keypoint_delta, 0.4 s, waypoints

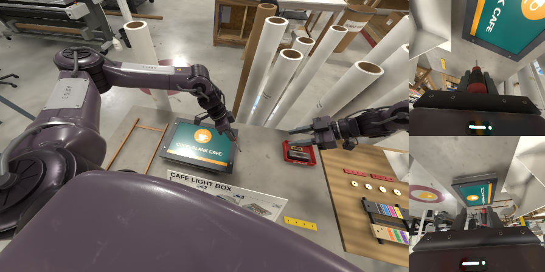R 345 457 283, -67 71 22, -31 -1 -95, 47. L 115 503 326, 48 86 -16, 1 18 98, 30. Base. Head 23 57. Camera 1632, 0 84 54, 100 0 0

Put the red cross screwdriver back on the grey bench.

R445497514501501500501501500 L481510520513485457537481529 B500500500
